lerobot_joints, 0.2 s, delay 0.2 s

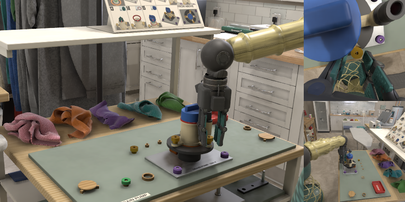R joints 152 50 43 127 -57 -77 97, 541 -229 107, 0 0 -100, -64 -77 0, 32. Torso joints 405. Camera -42 660 533, 64 -71 -30, -73 -68 3
{"j1.pos": 152.4, "j2.pos": 50.2, "j3.pos": 43.3, "j4.pos": 126.8, "j5.pos": -56.7, "j6.pos": -76.6, "j7.pos": 96.6, "grip.pos": 29, "t1.pos": 404.8}

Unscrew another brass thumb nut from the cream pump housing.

{"j1.pos": 148.3, "j2.pos": 54.4, "j3.pos": 49.2, "j4.pos": 127.2, "j5.pos": -59.4, "j6.pos": -81.3, "j7.pos": 59.7, "grip.pos": 14, "t1.pos": 404.7}
